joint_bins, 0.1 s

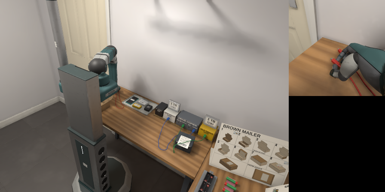R joints -28 85 92 -43 44, 533 293 -3, 5 50 -87, 100 -9 0, 5, tips 18 31 107, 18 59 108, 6 44 74. Torso joints 868. Base. Camera -679 -796 1005, 72 43 -54, 54 -84 6

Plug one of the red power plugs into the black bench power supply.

128 125 131 128 128 3 128 130 127 129 126 127 128 128 128 128 128 128 128
